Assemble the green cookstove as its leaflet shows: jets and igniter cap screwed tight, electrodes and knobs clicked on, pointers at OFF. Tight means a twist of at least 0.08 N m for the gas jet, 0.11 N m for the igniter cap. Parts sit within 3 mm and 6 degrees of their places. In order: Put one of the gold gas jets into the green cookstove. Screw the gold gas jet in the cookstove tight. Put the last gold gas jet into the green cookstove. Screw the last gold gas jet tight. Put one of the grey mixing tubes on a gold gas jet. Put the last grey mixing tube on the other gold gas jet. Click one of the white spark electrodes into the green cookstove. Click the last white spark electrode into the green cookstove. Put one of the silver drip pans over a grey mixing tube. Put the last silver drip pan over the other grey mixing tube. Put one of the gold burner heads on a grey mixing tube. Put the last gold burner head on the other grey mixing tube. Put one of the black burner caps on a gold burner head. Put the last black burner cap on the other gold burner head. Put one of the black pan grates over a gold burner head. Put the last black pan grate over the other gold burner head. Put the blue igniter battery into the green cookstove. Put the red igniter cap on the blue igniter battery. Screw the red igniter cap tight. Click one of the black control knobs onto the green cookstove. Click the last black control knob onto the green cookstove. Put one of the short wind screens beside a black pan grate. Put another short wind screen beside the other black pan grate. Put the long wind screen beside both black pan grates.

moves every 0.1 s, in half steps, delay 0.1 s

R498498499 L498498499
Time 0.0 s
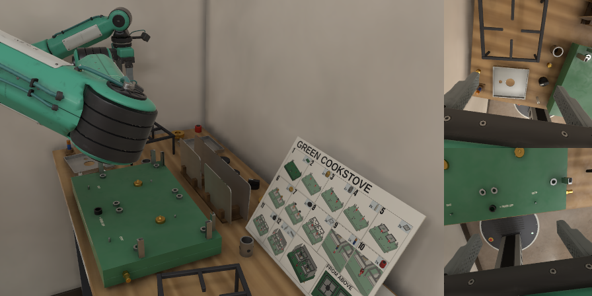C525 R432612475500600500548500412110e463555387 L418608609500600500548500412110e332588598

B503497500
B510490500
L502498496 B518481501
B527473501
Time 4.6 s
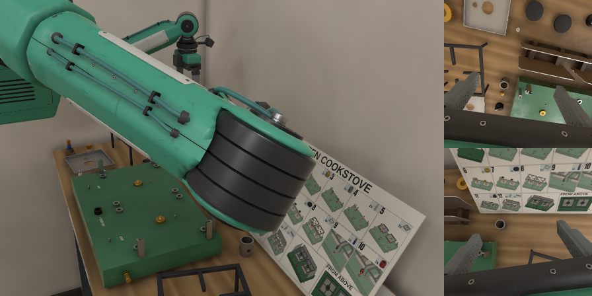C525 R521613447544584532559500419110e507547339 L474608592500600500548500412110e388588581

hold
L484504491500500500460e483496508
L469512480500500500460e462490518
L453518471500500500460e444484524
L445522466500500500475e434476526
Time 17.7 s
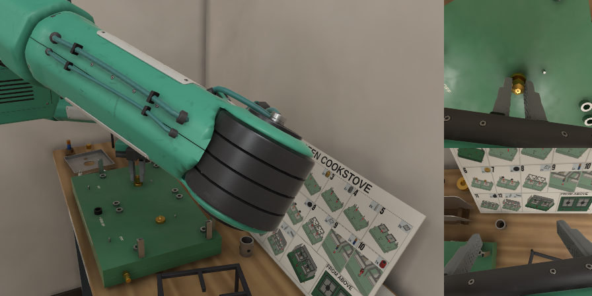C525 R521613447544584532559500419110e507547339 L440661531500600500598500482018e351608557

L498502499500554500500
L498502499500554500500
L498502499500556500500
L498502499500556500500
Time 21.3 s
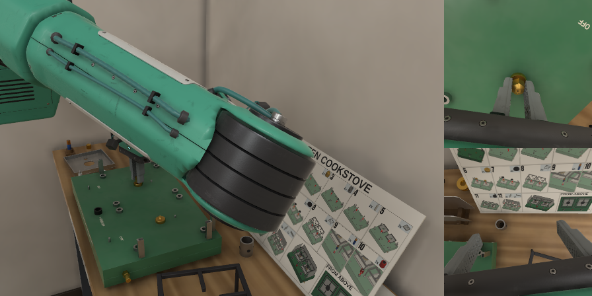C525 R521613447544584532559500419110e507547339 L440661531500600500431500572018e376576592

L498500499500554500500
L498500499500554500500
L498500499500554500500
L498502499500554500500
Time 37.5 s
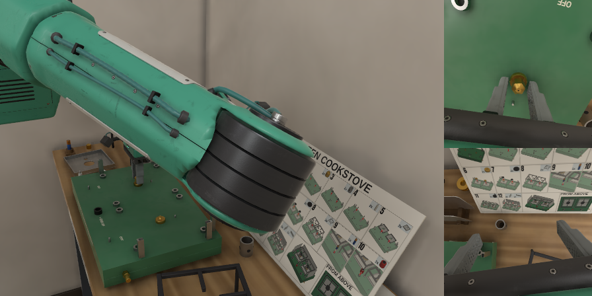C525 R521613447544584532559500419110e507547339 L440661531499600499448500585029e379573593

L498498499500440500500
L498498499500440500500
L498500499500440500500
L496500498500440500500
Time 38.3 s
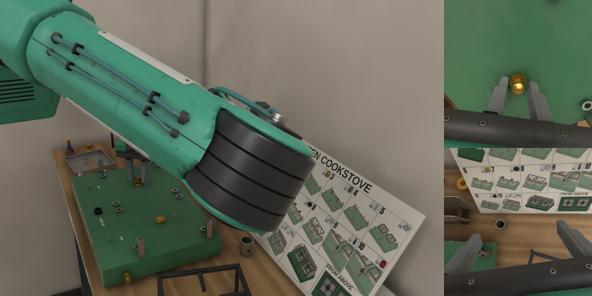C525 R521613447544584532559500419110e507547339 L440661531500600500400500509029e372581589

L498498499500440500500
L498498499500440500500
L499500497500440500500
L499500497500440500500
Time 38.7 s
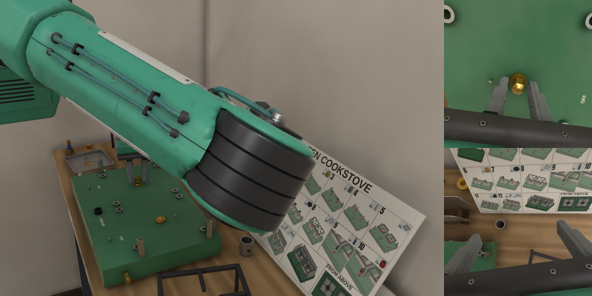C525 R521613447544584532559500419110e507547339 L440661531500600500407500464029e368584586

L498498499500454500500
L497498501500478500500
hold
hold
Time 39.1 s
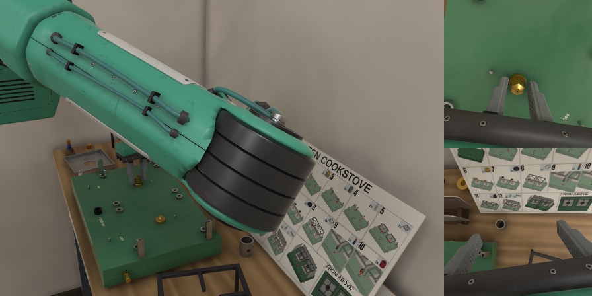C525 R521613447544584532559500419110e507547339 L440661531500600500424499435029e366587584

hold
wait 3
L497498501500500500493
hold
L498500499500500500493
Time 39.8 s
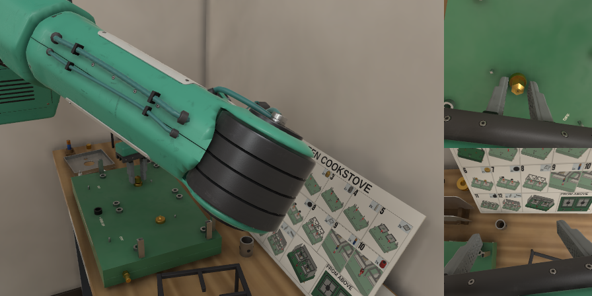C525 R521613447544584532559500419110e507547339 L440661531500600500424499435028e366587584

L498500499500500500493
hold
L498498499501500498493
hold
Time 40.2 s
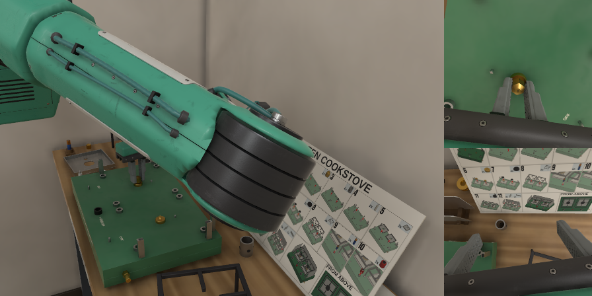C525 R521613447544584532559500419110e507547339 L440661531499600500424499435018e366587584

hold
hold
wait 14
L498498499500518500500
L498498499500550500500
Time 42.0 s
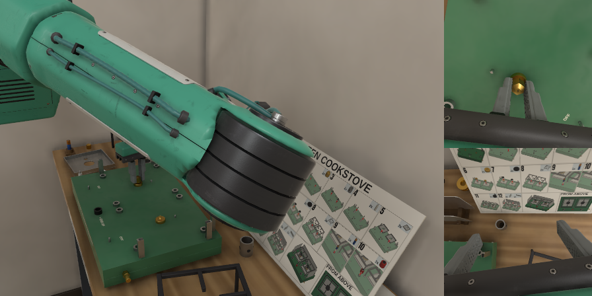C525 R521613447544584532559500419110e507547339 L440661531500600500423500437018e365587584

L498498499500570500500
L498498499500576500500
L498498499500578500500
L498498499500578500500
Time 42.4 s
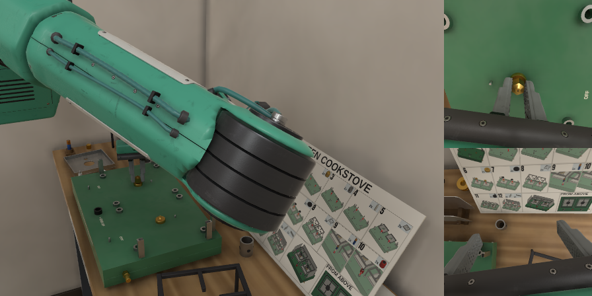C525 R521613447544584532559500419110e507547339 L440661531500600500401500484018e369583587

L498498499500578500500
L498498499500578500500
L498498499500578500500
L498498499500576500500
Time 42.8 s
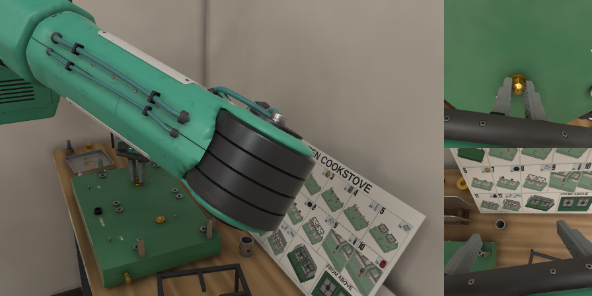C525 R521613447544584532559500419110e507547339 L440661531500600500410500543018e373579590

L498498499500578500500
L498498499500578500500
L498498499500578500500
L498498499500576500500
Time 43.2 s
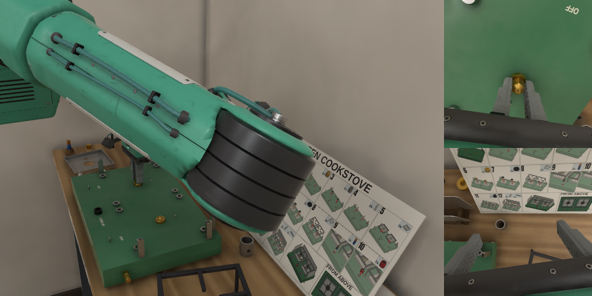C525 R521613447544584532559500419110e507547339 L440661531500600500450500586018e378575592

L498498499500578500500
L498498499500578500500
L498498499500578500500
L498498499500578500500
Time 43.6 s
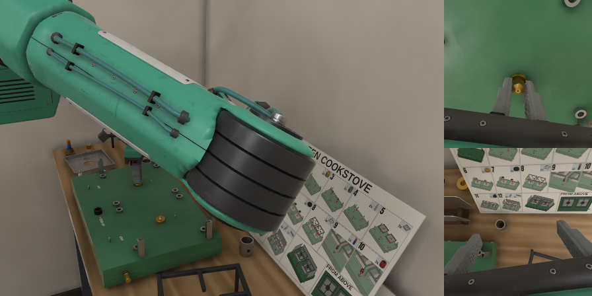C525 R521613447544584532559500419110e507547339 L440661531500600500507500600018e382570594

L498498499500576500500
L498498499500572500500
L498498499500572500500
L498498499500562500500
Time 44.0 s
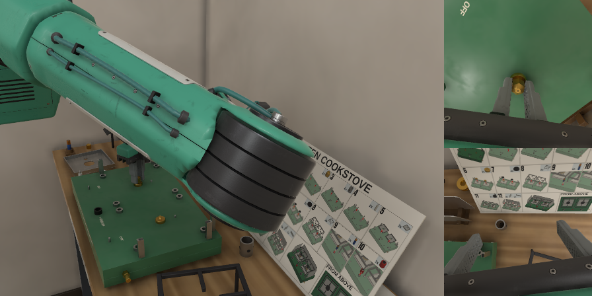C525 R521613447544584532559500419110e507547339 L440661531500600501560500580018e387566596

L498498499500534500500
L498498499500510500500
hold
hold
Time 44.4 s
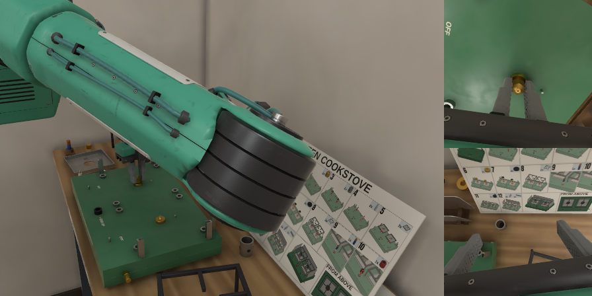C525 R521613447544584532559500419110e507547339 L440661531500600501576500564018e390563597

L498498499500500500514
L498498499500500500511
hold
hold
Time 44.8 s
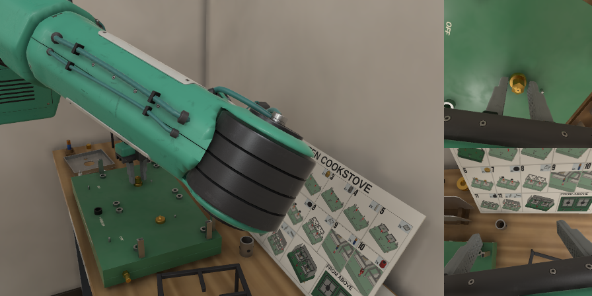C525 R521613447544584532559500419110e507547339 L440661531500600500576500564029e391562597

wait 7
L498500499500492500500
L498500499500470500500
L497498501500448500500
L497498501500440500500
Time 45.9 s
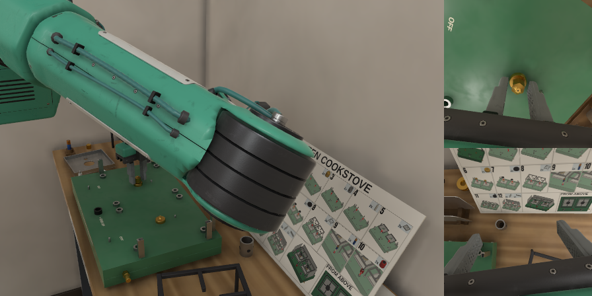C525 R521613447544584532559500419110e507547339 L440661531500600501570500572029e390563596

L497498501501440498500
L498500499501440498500
L496500498500440500500
L498498499500440500500
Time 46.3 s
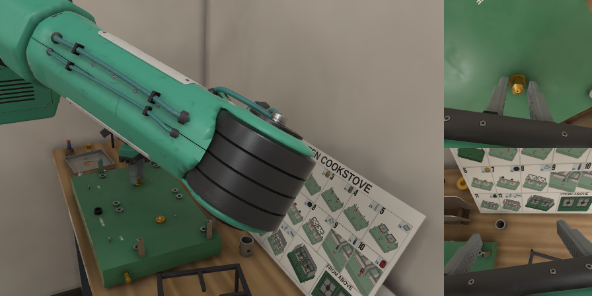C525 R521613447544584532559500419110e507547339 L440661531500600501530499595029e386567596

L498498499500440500500
L498500499500440500500
L498500499500440500500
L498498499500440500500
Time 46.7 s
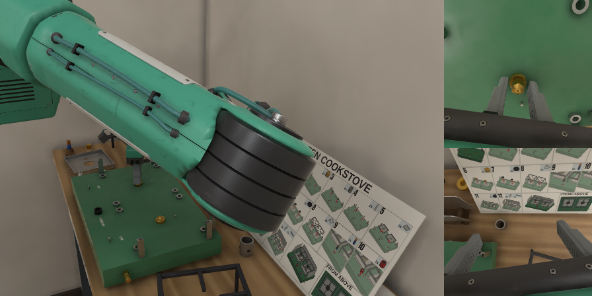C525 R521613447544584532559500419110e507547339 L440661531499600500484500599029e382571594

L497498501500440500500
L498500499501440498500
L498500499501440498500
L498498499500440500500
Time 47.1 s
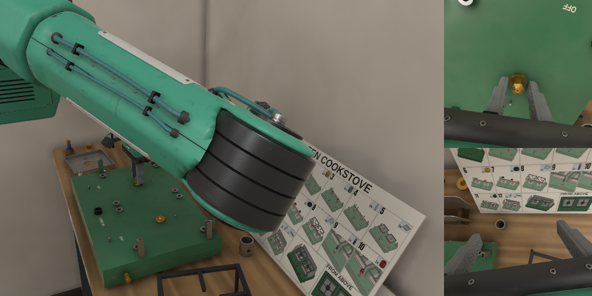C525 R521613447544584532559500419110e507547339 L440661531500600500441500581029e378574593

L498498499500440500500
L498500499500440500500
L498500499500440500500
L500498500502440501500
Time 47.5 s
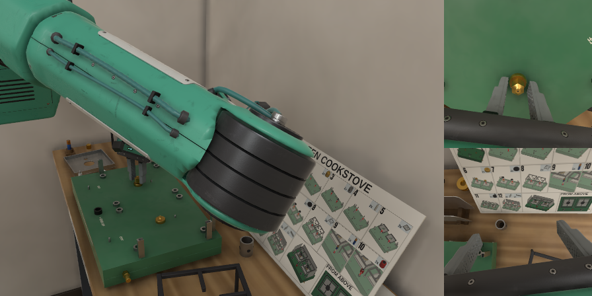C525 R521613447544584532559500419110e507547339 L440661531500600500411500546029e374578591

L500498500500440500500
L498500499500440500500
L496500500500440500500
L496498498500442500500
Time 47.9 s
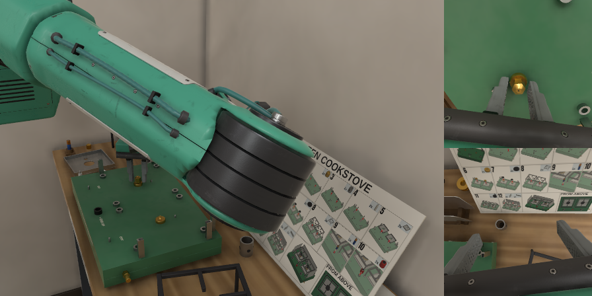C525 R521613447544584532559500419110e507547339 L440661531499600500400499501029e371582588

L498498499500440500500
L498500499500440500500
L498500499500440500500
L500498500500448500500
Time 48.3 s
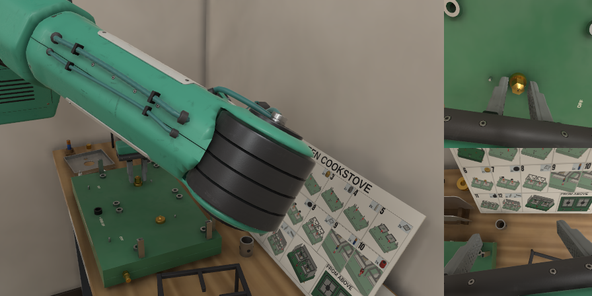C525 R521613447544584532559500419110e507547339 L440661531499600499410499456029e367585585

L498498499500470500500
hold
hold
hold
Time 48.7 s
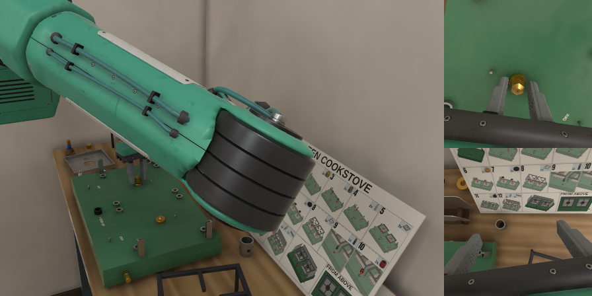C525 R521613447544584532559500419110e507547339 L440661531499600499424499435029e365587584

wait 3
L500498500500500500493
hold
L498500499
L498500499501500498493
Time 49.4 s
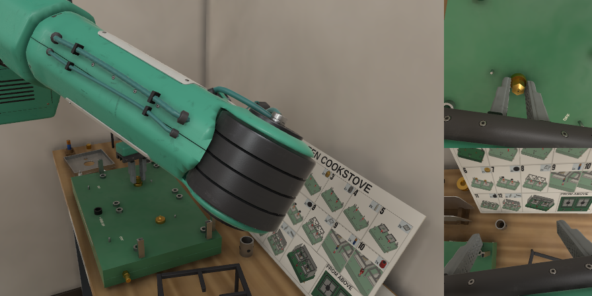C525 R521613447544584532559500419110e507547339 L440661531499600499424499436022e366587584

hold
L498498499500500500493
hold
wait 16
L498498499500510500500
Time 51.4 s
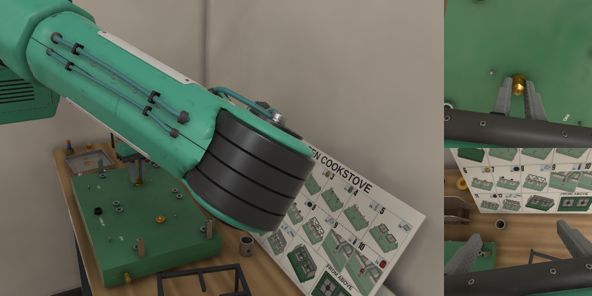C525 R521613447544584532559500419110e507547339 L440661531500600499424499436018e366587584

L498498499500540500500
L498498499500566500500
L498498499500578500500
L498498499500578500500
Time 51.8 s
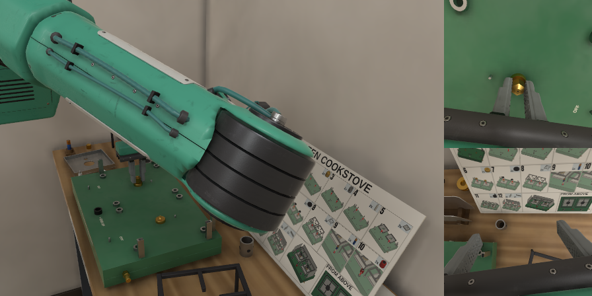C525 R521613447544584532559500419110e507547339 L440661531499600499409499459018e368585585

L498498499500576500500
L498498499500576500500
L498498499500578500500
L498498499500578500500
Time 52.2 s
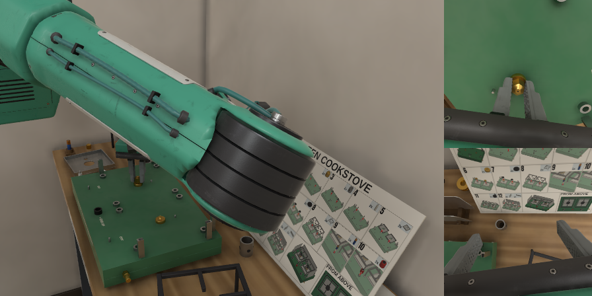C525 R521613447544584532559500419110e507547339 L440661531499600500402499518018e372581589

L498498499500578500500
L498498499500578500500
L498498499500578500500
L498498499500576500500
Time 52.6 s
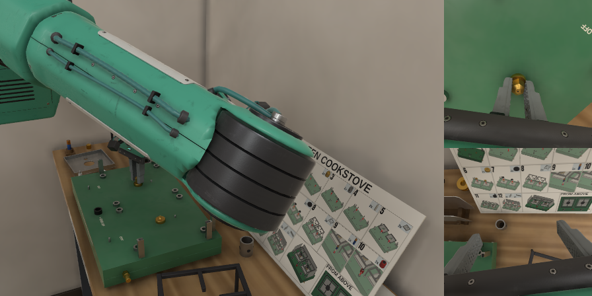C525 R521613447544584532559500419110e507547339 L440661531499600500429499570018e376576591

L498498499500578500500
L498498499500578500500
L498498499500578500500
L498498499500578500500
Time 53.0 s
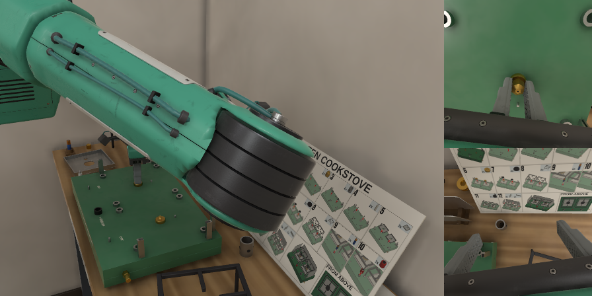C525 R521613447544584532559500419110e507547339 L440661531499600501480499598018e381572594

L498498499498578499500
L498498499498576499500
L498498499500574500500
L498498499500572500500
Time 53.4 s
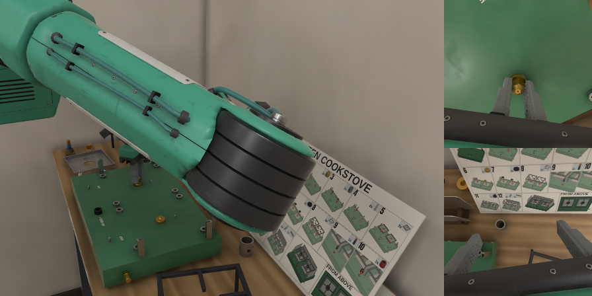C525 R521613447544584532559500419110e507547339 L440661531500600500539500592018e385567595

L498498499500568500500
L498498499500544500500
hold
L498498499500502500500
